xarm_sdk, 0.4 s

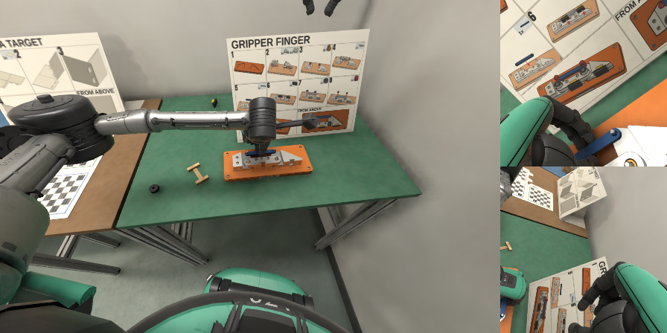R 568 -39 353, 0 0 -100, 26 97 0, 7, tips 16 31 125, 15 63 125, 6 43 74, -10 41 66, -21 39 59. L 490 51 35, 0 0 -100, -97 -26 0, 13, tips 15 -32 124, 24 -60 126, 6 -60 125, -10 -43 56, -22 -41 51. Base. Camera 140 14 421, 59 12 -80, 17 -99 -2
right.set_servo_cartesian([568.0, -39.0, 352.8, -180.0, 0.0, 165.2])
right.set_gripper_position(66)
right.move_thumb(15.6, 30.8, 124.5)
right.move_index(15.4, 63.3, 125.5)
right.move_middle(6.5, 43.3, 74.0)
right.move_ring(-10.1, 40.5, 66.0)
right.move_little(-21.5, 38.8, 59.2)
left.set_servo_cartesian([490.3, 51.0, 35.1, 179.9, -0.1, -74.8])
left.set_gripper_position(114)
left.move_thumb(15.1, -31.7, 124.3)
left.move_index(24.1, -59.6, 125.6)
left.move_middle(6.1, -59.6, 125.3)
left.move_ring(-9.9, -43.1, 56.2)
left.move_little(-21.8, -41.5, 51.3)
base.move(0.0, 0.0, 0.0)

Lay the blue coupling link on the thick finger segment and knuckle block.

right.set_servo_cartesian([567.9, -39.0, 352.8, -180.0, 0.0, 165.2])
right.set_gripper_position(63)
right.move_thumb(15.7, 30.7, 124.6)
right.move_index(15.3, 63.1, 125.4)
right.move_middle(6.4, 43.4, 74.1)
right.move_ring(-10.2, 40.6, 65.4)
right.move_little(-21.2, 38.8, 59.3)
left.set_servo_cartesian([489.6, 50.8, 35.9, 179.9, -0.1, -74.8])
left.set_gripper_position(155)
left.move_thumb(15.0, -29.1, 124.2)
left.move_index(24.2, -61.7, 125.5)
left.move_middle(6.1, -61.2, 125.2)
left.move_ring(-10.0, -43.3, 56.1)
left.move_little(-21.4, -41.5, 51.3)
